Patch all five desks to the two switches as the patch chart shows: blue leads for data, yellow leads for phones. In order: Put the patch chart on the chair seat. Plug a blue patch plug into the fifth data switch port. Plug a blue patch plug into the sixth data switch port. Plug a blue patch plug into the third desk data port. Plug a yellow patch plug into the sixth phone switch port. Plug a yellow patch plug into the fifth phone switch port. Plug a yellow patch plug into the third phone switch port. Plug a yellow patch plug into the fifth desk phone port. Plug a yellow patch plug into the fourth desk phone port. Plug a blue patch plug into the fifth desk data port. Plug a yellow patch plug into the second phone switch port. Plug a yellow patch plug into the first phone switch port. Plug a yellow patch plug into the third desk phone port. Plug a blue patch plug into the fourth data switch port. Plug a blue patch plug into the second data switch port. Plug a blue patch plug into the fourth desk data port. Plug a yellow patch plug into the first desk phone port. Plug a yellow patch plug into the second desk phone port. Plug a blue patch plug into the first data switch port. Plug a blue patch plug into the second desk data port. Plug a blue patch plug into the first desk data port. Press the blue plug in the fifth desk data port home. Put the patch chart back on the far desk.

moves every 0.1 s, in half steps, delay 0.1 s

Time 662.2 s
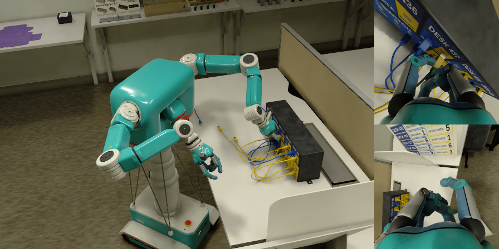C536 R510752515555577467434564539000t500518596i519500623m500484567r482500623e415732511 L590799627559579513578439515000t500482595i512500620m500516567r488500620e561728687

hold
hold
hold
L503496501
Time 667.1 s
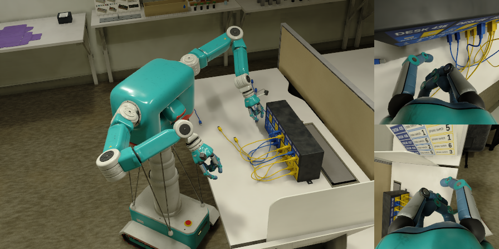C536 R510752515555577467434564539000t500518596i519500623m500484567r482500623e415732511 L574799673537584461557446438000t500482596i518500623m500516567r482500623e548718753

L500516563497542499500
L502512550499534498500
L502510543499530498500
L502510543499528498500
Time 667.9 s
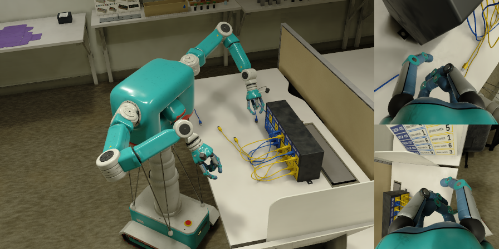C536 R510752515555577467434564539000t500518596i519500623m500484567r482500623e415732511 L575807696514582445520443420000t500482596i518500623m500516567r482500623e532716769

L503510552496526500500
L508510560491526501500
L510508564488526500500
L510512564489526497500
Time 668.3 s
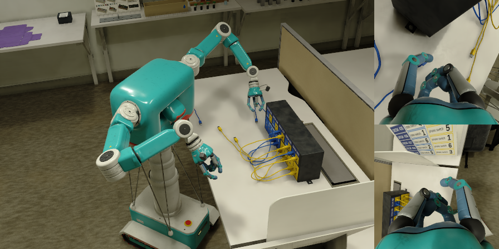C536 R510752515555577467434564539000t500518596i519500623m500484568r482500623e415732511 L577809707504580440507440420000t500482595i518500623m500516567r482500623e531717770

L508526563492526498500
L505536551495522499500
L502538522497512499500
L498530501500506500500
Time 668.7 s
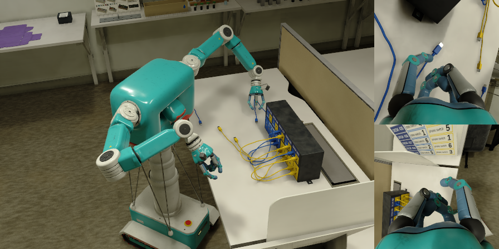C536 R510752515555577467434564539000t500518596i519500623m500484568r482500623e415732511 L578816719495576436493435424000t500482596i518500623m500516567r482500623e534720768

hold
L500500500
hold
hold
L499510479
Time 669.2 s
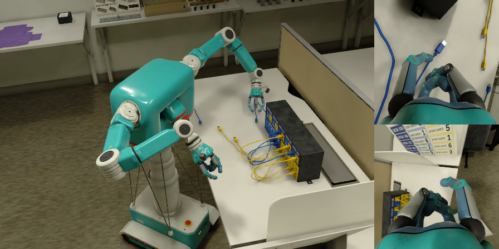C536 R510752515555577467434564539000t500518596i519500623m500484567r482500623e415732511 L578819718494577436492436424000t500482595i518500623m500516567r482500623e536723767

L499522459
L497526455
L495524464
L495518475
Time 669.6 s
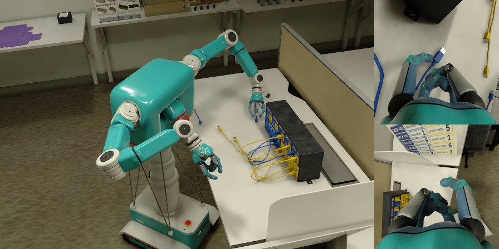C536 R510752515555577467434564539000t500518596i519500623m500484568r482500623e415732511 L578824710493577436492436424000t500482596i518500623m500516567r482500623e540726764

L499512487
L500506496
hold
hold
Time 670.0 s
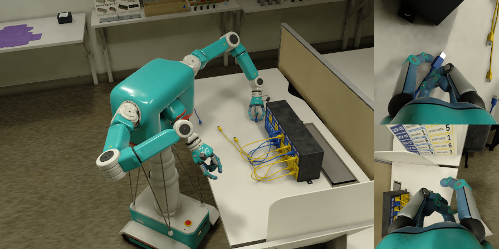C536 R510752515555577467434564539000t500518596i519500623m500484567r482500623e415732511 L577827708494577436492436424000t500482596i518500623m500516567r482500623e542728763

hold
Li491500499r509500499
Li486500493r514500493
Li486500493r514500493
Li486500492r514500492
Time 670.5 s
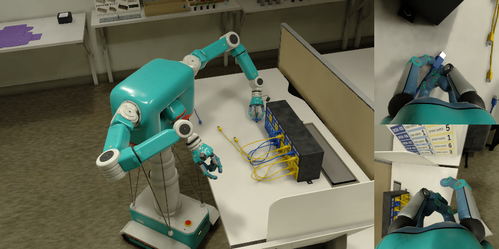C536 R510752515555577467434564539000t500518596i519500623m500484568r482500623e415732511 L577827708494577436492436424000t500482596i512500622m500516567r488500622e542728763

Li486500492r514500492
hold
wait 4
Le498506504
Le493510509
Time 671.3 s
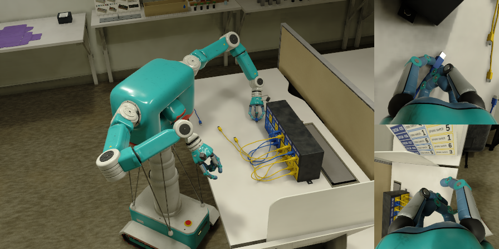C536 R510752515555577467434564539000t500518596i519500623m500484568r482500623e415732511 L577827708494577436492436424000t500482595i512500621m500516567r488500621e542728763

hold
Le492508510
L498482497
L493460497500498500500
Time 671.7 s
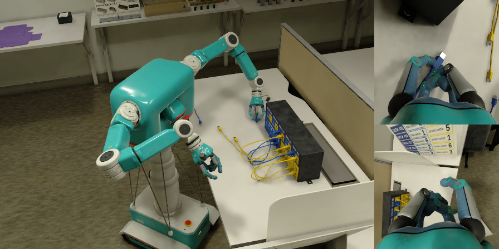C536 R510752515555577467434564539000t500518596i519500623m500484567r482500623e415732511 L577827708494577436492436424000t500482596i512500621m500516567r488500621e540729765

L479446480504492500500
L455448460507480500500
L442454446509474499500
L457470456507478500500
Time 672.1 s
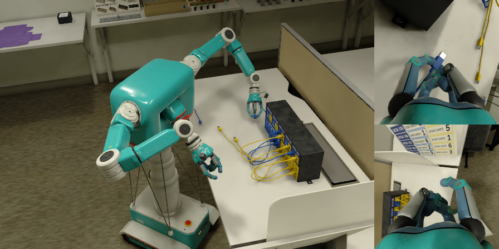C536 R510752515555577467434564539000t500518596i519500623m500484567r482500623e415732511 L573818703498579438498438421000t500482596i512500621m500516567r488500621e535723768

L479484466503482501500
L490492471501484502500
L491492473501484502500
L491492473503484501500
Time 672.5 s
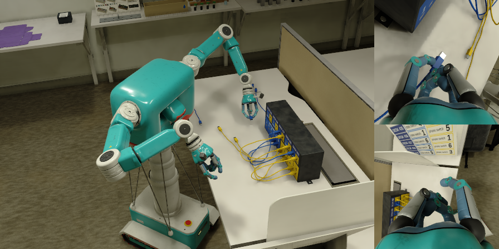C536 R510752515555577467434564539000t500518596i519500623m500484568r482500623e415732511 L567814694508581442511441420000t500482596i512500621m500516567r488500621e534719768

L491492473503484501500
L492494472503484501500
L497494472501482502500
L499496471501482502500
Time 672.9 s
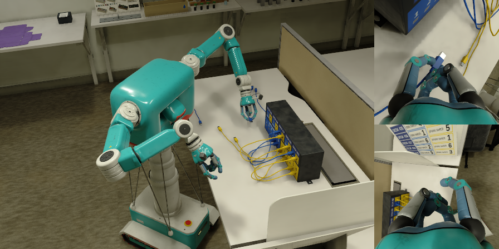C536 R510752515555577467434564539000t500518596i519500623m500484567r482500623e415732511 L565813689513582444519442420000t500482596i512500621m500516567r488500621e536719766

L501496471502480499500
L502496468502480499500
L502496468500478500500
L503496454500468500500
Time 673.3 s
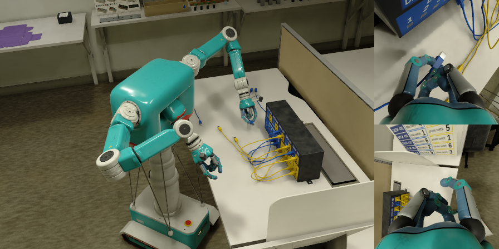C536 R510752515555577467434564539000t500518596i519500623m500484567r482500623e415732511 L565813682521582447530443423000t500482595i512500621m500516567r488500621e540722764

L504498441500456500500e546538456
L509498441500448500500e551542449
L509494448499446498500
L507498456499448498500
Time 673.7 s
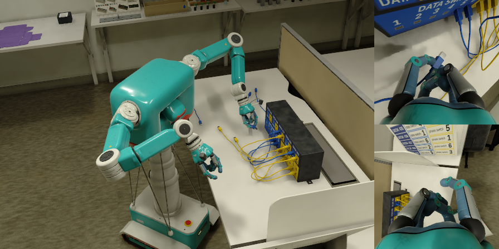C536 R510752515555577467434564539000t500518596i519500623m500484567r482500623e415732511 L567813671535582456551443435000t500482596i512500621m500516567r488500621e548730755

L505500462499448498500
L507502465499448498500
L508502467498448497500e532542429
L510504470498450497500e526538424
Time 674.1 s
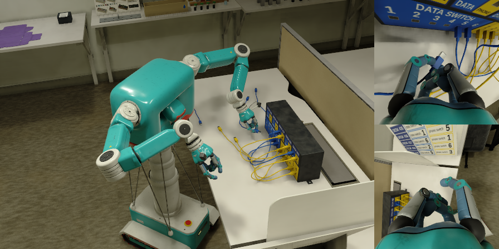C536 R510752515555577467434564539000t500518596i519500623m500484567r482500623e415732511 L569814662550582472571442460000t500482596i512500621m500516567r488500621e556741742

L511504472499450498500
L512504477499452498500
L513504483499456498500
L515504486501462497500
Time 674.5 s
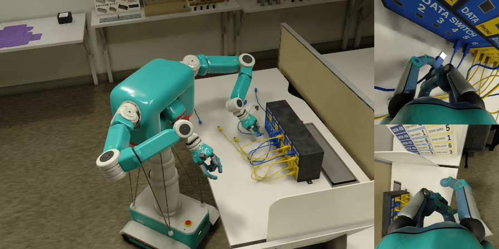C536 R510752515555577467434564539000t500518596i519500623m500484568r482500623e415732511 L572816657559580491580441489000t500482596i512500621m500516567r488500621e561749727

L516504488501466497500
L518506491499472498500
L520508495499480498500
L520508498499488498500
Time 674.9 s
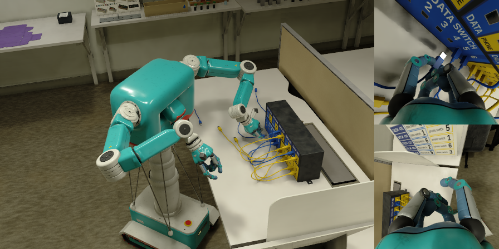C536 R510752515555577467434564539000t500518596i519500623m500484567r482500623e415732511 L576817654560580507579440510000t500482596i512500621m500516567r488500621e562754718

L516506500
L509502499
hold
hold
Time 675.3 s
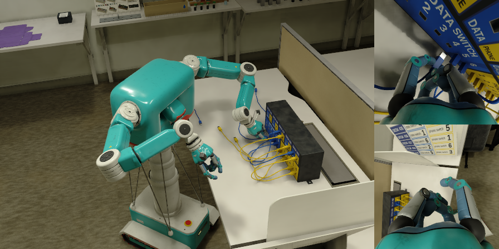C536 R510752515555577467434564539000t500518596i519500623m500484567r482500623e415732511 L579819654560579510578439515000t500482595i512500621m500516567r488500621e561756717

L509494504504500500500
L519494505506500499500
L519494505
L515494505
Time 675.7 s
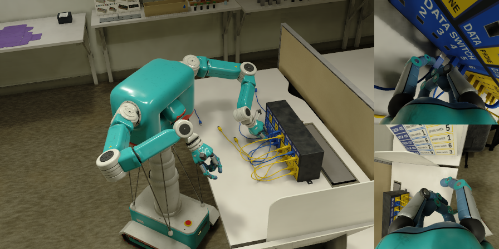C536 R510752515555577467434564539000t500518596i519500623m500484567r482500623e415732511 L582819655560579512578438513000t500482596i512500621m500516567r488500621e562755716

L512494504
L508496502
L507496503e502492499
L507496503
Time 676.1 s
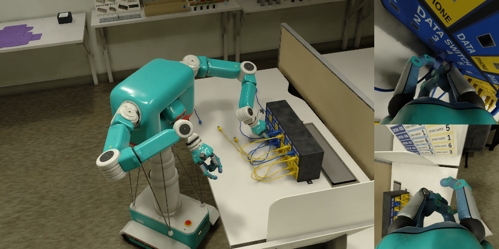C536 R510752515555577467434564539000t500518596i519500623m500484567r482500623e415732511 L584819655561579512578438513000t500482596i512500621m500516567r488500621e562754717

hold
hold
hold
L504494502
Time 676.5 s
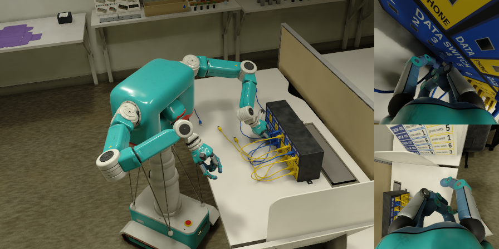C536 R510752515555577467434564539000t500518596i519500623m500484567r482500623e415732511 L585819656560579512578438513000t500482596i512500621m500516567r488500621e562753717

L507494503
L509496504
L511498503
L513498502
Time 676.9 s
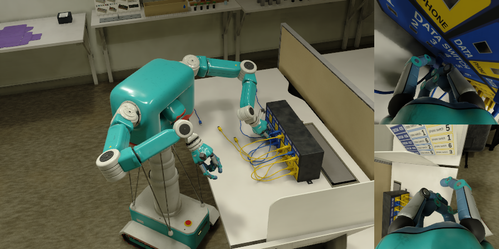C536 R510752515555577467434564539000t500518596i519500623m500484567r482500623e415732511 L586819656560579512578438513000t500482596i512500621m500516567r489500621e562753718

L514498503
L516500504
L519500505
L517498506
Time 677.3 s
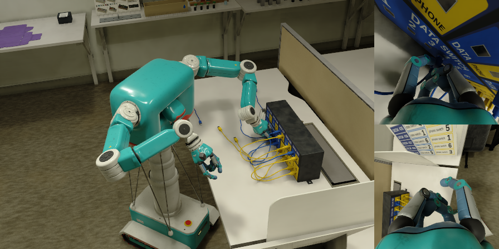C536 R509752515555577467434564539000t500518596i519500623m500484567r482500623e415732511 L587819656560579511578439513000t500482595i512500621m500516567r489500621e562753718

hold
L507496503502498499500
L499496503
hold
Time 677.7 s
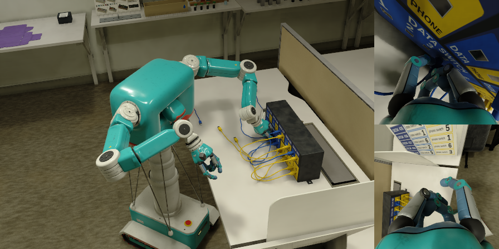C536 R509752515555577467434564539000t500518596i519500623m500484567r482500623e415732511 L588819656560579512578439513000t500482596i512500621m500516567r489500621e562753718

hold
hold
Li507500499r493500499
hold
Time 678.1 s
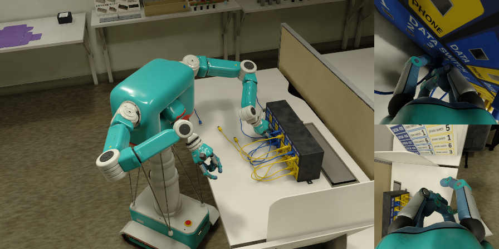C536 R510752515555577467434564539000t500518596i519500623m500484567r482500623e415732511 L588819656560579512578439513000t500482596i512500621m500516567r489500621e562753718

Li507500499r493500499
Li508500500r493500499
Li504500501r492500500
Li501500501r489500502
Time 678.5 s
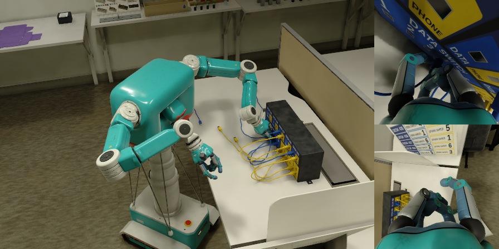C536 R510752515555577467434564539000t500518596i519500623m500484567r482500623e415732511 L588819656560579512578438513000t500482596i519500620m500516567r484500618e562753718

L497498499r488500505
Lr492500504
Lr496500503
Lr498500503
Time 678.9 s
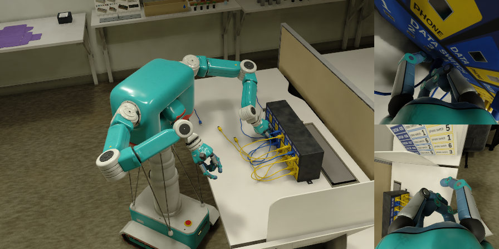C536 R510752515555577467434564539000t500518596i519500623m500484567r482500623e415732511 L588819657561579512577438513000t500482596i520500621m500516567r480500619e562753718

Lr501500502
Lr501500502
L496498500r500500503
L476486496r498500503
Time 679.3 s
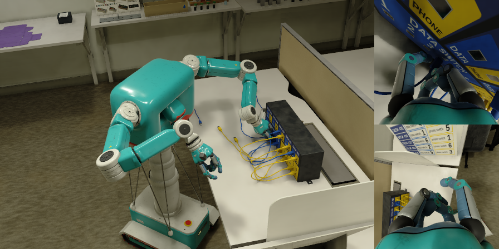C536 R510752515555577467434564539000t500518595i519500623m500484567r482500623e415732511 L588819656561579512578438513000t500482595i520500621m500516567r482500621e562753718

L454472497501502502500r496500502
L439456518499506503500i499500501r498500500
L433450547498512508500i499500502r500500499
L452466575497524518500r502500500
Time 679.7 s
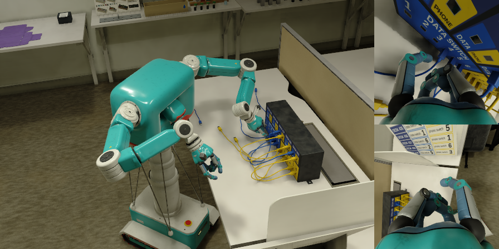C536 R510752515555577467434564539000t500518596i519500623m500484567r482500623e415732511 L577812658559580510579440511000t500482596i520500621m500516567r480500623e562751720

L476484592499534526500i499500501e469434628
L490492599500540528500i499500501e451426632
L498494602500542528500e436424622
L508494607502540522500e424420611
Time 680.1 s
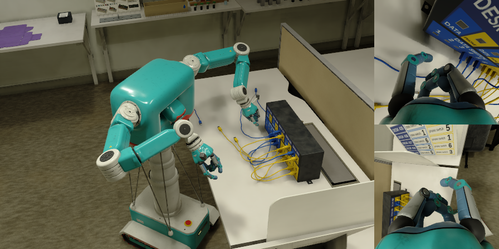C536 R510752515555577467434564539000t500518596i519500623m500484567r482500623e415732511 L572810678544590496589455489000t500482596i519500623m500516567r481500623e556739744

L523492612502538515500i499500500
L540494609501536506500
L555498600499534498500
L576500580494526490500
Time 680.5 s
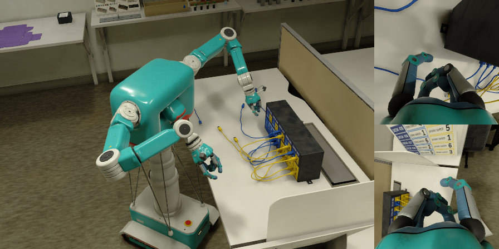C536 R510752515555577467434564539000t500518596i519500623m500484567r482500623e415732511 L578809701534593486586464464000t500482596i518500623m500516567r482500623e539723765

L594500560490516480500
L609500537487510475500
L614502515486506473500
L614506492487502475500
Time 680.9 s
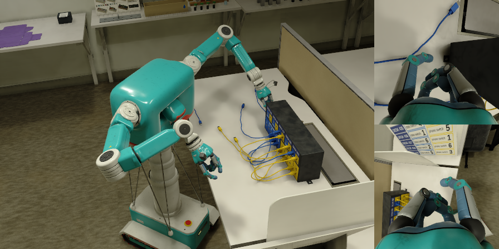C536 R510752515555577467434564539000t500518596i519500623m500484567r482500623e415732511 L600810712545586475575449458000t500482596i518500623m500516567r482500623e534721768

L607512476490502480500
L588522468492500486500e549544457
L568528469495500491500e544542457
L543532479
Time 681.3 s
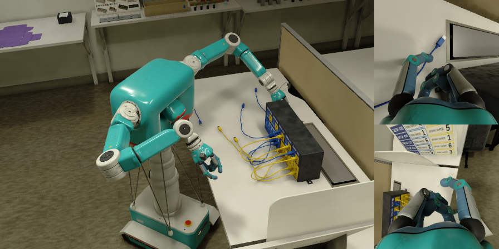C536 R510752515555577467434564539000t500518595i519500623m500484567r482500623e415732511 L621814707555578469568437462000t500482595i518500623m500516567r482500623e544730761

L520530490
L505516497499500498500
L500502500
hold
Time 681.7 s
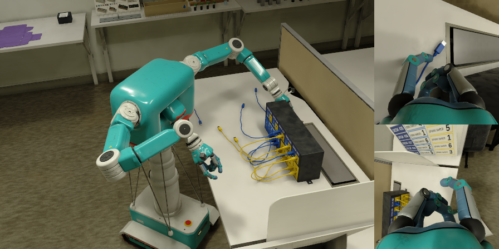C536 R510752515555577467434564539000t500518596i519500623m500484567r482500623e415732511 L626820705555577468567436462000t500482596i518500623m500516567r482500623e548736756

L500496500
L502500499
L519508493500502500500
L536518486500504500500
L540524481
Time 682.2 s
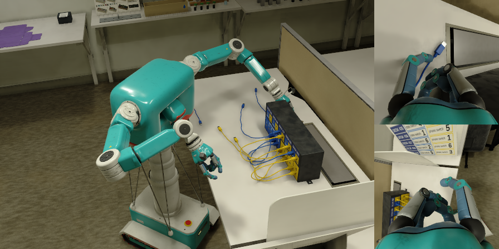C536 R510752515555577467434564539000t500518596i519500623m500484567r482500623e415732511 L628821704555577467566436461000t500482595i518500623m500516567r482500623e549738755

L535524484
L521518492
L510510497
hold
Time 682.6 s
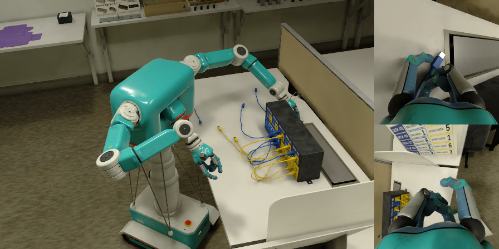C536 R510752515555577467434564539000t500518596i519500623m500484567r482500623e415732511 L635826701555577467566436461000t500482596i518500623m500516567r482500623e554744748

L500498500
hold
hold
Li491500498r509500498
Li486500493r514500494
